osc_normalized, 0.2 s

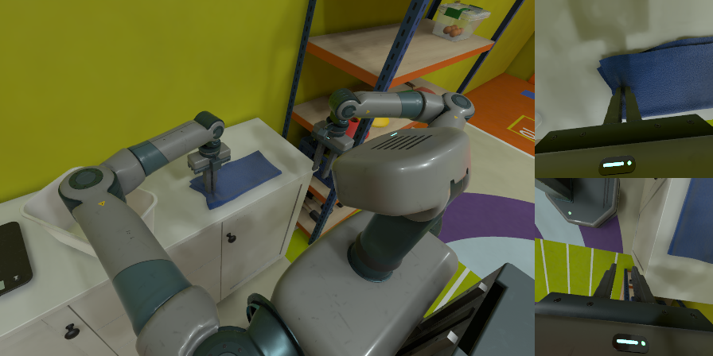R 392 -365 113, 0 0 -100, 100 2 0, 35. L 598 -50 19, 0 0 -100, 1 -100 0, 8. Camera 22 284 739, 49 -52 -70, -63 -77 13

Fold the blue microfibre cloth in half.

[0.000, 0.000, 0.000, 0.000, 0.000, 0.000, 0.46, -0.034, 0.017, 0.067, 0.003, 0.002, 0.028, 0.88]
